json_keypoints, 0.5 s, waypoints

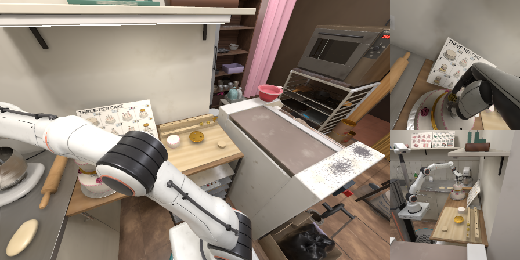R 582 493 1141, 1 1 -100, 95 -32 0, 11, tips 21 44 177, 23 88 178, 10 64 89, -15 61 79, -31 59 72. Base. Camera 20 129 1599, 70 -26 -66, -35 -94 0
{"arm": {"points": [580.9, 492.1, 1261.1, 566.8, 497.9, 1141.0, 596.2, 487.9, 1141.1], "thumb": [21.3, 43.6, 176.8], "index": [22.5, 87.5, 178.0], "middle": [9.5, 64.4, 88.7], "ring": [-14.7, 60.6, 79.2], "little": [-31.2, 59.1, 71.9]}, "base": [0.0, 0.0, 0.000]}

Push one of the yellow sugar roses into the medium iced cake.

{"arm": {"points": [581.0, 491.2, 1253.2, 572.1, 495.1, 1133.1, 591.0, 488.7, 1133.2], "thumb": [22.2, 52.4, 174.9], "index": [23.7, 78.9, 175.5], "middle": [9.5, 64.4, 88.6], "ring": [-14.3, 60.4, 79.5], "little": [-30.4, 59.0, 71.9]}, "base": [0.0, -0.1, 0.000]}
